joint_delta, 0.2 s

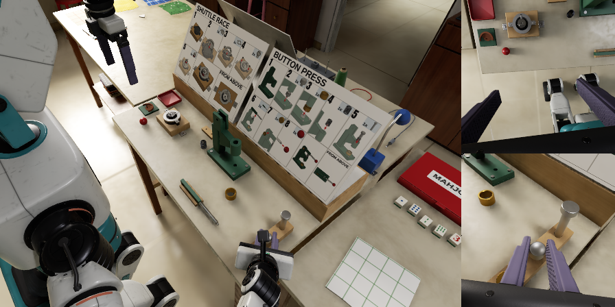R joints 92 102 -117 121 104 -22 -35, 431 -354 61, 63 43 -64, 57 -82 0, 27. L joints -23 140 50 102 138 -93 45, 379 225 343, 0 0 -100, 0 -100 0, 128. Torso joints 305. Base. Camera 107 -556 833, 44 49 -75, 74 -67 0

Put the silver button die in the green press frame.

R500508519509487485523473 L500500500500500500500500 B500500500
